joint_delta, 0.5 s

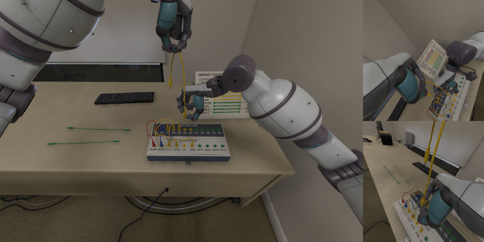R joints 79 40 -43 121 69 -78 37, 630 -16 254, -21 30 -93, 83 56 -1, 13, tips 24 35 134, 26 81 136, 9 55 93. L joints 112 32 -48 115 75 -99 38, 644 15 495, -1 0 -100, -82 58 0, 0, tips 24 -49 134, 28 -65 136, 9 -56 79. Torso joints 414. Base. Head 0 45. Camera 225 0 628, 71 0 -71, 0 -100 0

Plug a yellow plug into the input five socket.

R502494497502495498506493t500505500i501495500m500500499 Lt501495497i501505497m500500500 B500500500
